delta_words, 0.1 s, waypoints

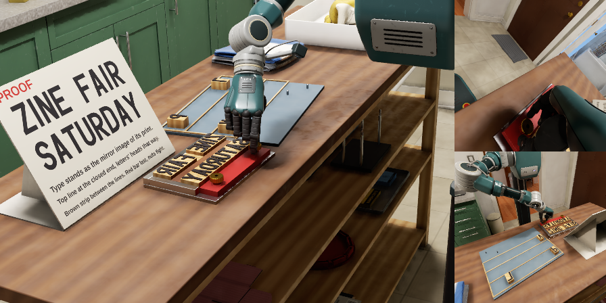R 27 623 1400, 0 100 0, -14 0 -99, 18, tips 15 24 124, 15 70 125, 6 43 74, -10 41 65, -22 39 59. Base. Camera 664, -2 41 91, 100 5 0

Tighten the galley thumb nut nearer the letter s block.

R right 0 ccw 5 close 5t500503499i500497499m500500500r500500501l500500499 B500500500
